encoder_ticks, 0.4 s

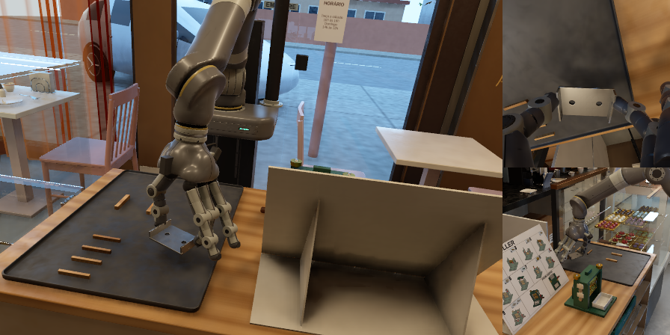R joints -20 41 -20 86 -3 57 -83, 712 55 71, 13 -6 -99, 41 91 0, 77, tips 0 -52 176, 30 109 169, 0 49 178, -30 108 170. Torso joints 755. Base. Camera 1291 245 464, -91 -10 -39, -14 99 9
1817,2510,1820,3023,2011,2698,1107,77,0,-52,176,30,109,169,0,49,178,-30,108,170,755,0,0,2048

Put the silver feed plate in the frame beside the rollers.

1631,2480,1661,3058,2013,2804,1549,62,0,-24,171,30,101,174,0,7,167,-30,103,173,756,0,0,2048
